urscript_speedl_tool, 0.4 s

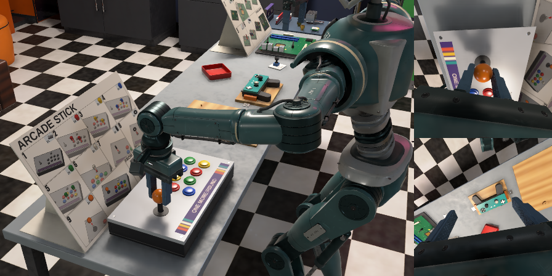R 309 482 1547, 0 100 0, -59 0 -81, 110. L -103 675 829, 0 100 0, -79 0 61, 33. Base. Camera 1629, 1 53 85, 100 -1 0

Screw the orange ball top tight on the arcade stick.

speedl(in_tool([0.000, 0.000, 0.000, 0.00, 0.00, 0.00]), a=5) # right
rq_move(0) # right
speedl(in_tool([0.000, -0.001, 0.000, 0.00, -0.01, 2.09]), a=5) # left
rq_move(252) # left
set_base([0.000, 0.000, 0.000])
